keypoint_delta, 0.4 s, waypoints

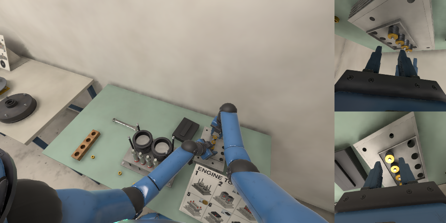R 291 820 474, 0 100 0, 79 0 -61, 40. L 244 813 374, 65 70 30, -42 0 91, 40. Base. Camera 924, 0 79 62, 100 0 0

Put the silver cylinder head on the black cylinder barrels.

R499544502500499499501499500 L500545501499499500500499501 B500500500
